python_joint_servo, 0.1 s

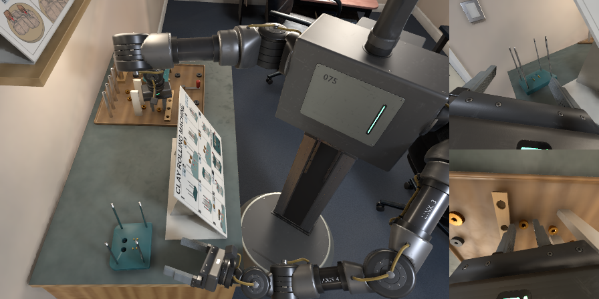R joints 91 44 122 106 51 -10 -107, 140 -673 28, -8 -10 -99, 77 -63 0, 36. L joints 57 4 -98 61 18 18 -145, 600 -182 121, 29 -96 0, -83 -25 -50, 110. Torso joints 783. Base. Camera 808 41 920, -56 -31 -77, -56 83 7
right.servo_j([1.596, 0.759, 2.133, 1.858, 0.888, -0.177, -1.867])
right.gripper.move(0.036)
left.servo_j([0.992, 0.072, -1.717, 1.063, 0.321, 0.315, -2.525])
left.gripper.move(0.110)
torso.move(0.783)
base.move(0.000, 0.000, 0.000)

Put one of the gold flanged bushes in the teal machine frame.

right.servo_j([1.593, 0.759, 2.136, 1.856, 0.885, -0.178, -1.864])
right.gripper.move(0.000)
